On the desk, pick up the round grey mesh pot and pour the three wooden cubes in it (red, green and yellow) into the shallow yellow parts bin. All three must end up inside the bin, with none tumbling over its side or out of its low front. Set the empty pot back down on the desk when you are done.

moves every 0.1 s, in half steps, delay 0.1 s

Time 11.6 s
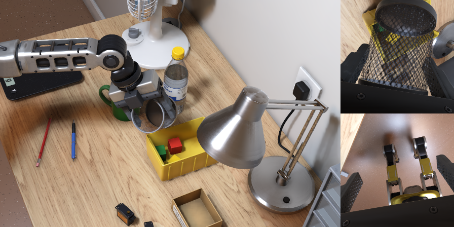C549 R440704323500600500467500406110e411682266 L501756468545588486589455499079e405715469

L432492467466492516500
L436494467467492514500
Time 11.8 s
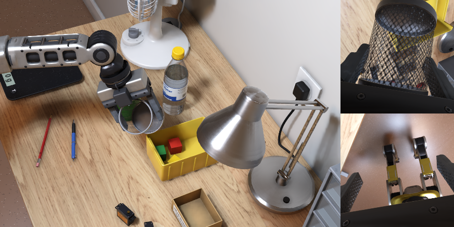C549 R440704323500600500467500406110e411682266 L495755465541588478591459505079e402714470

L439498469467492514500
L445506472466492516500
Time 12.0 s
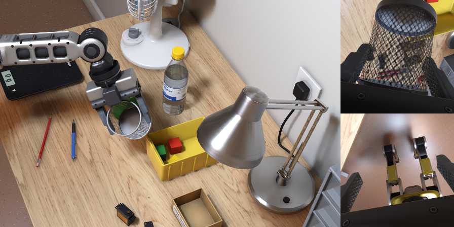C549 R440704323500600500467500406110e411682266 L487755461537586466593466515079e395713471

L451512473465492513500
L461522476465492513500
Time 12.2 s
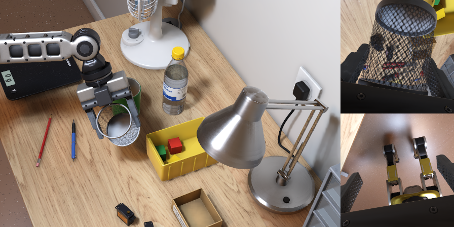C549 R440704323500600500467500406110e411682266 L483756459534584458594472520079e393713471

L469534481467492514500
L482548488467492514500
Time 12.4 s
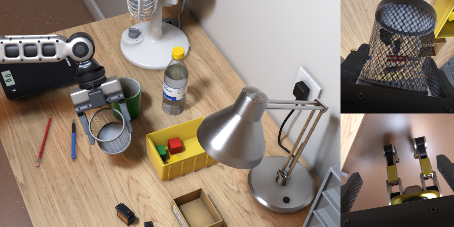C549 R440704323500600500467500406110e411682266 L478758456532580448594479526079e390713471

L490558492467492514500
L495564493470494513500
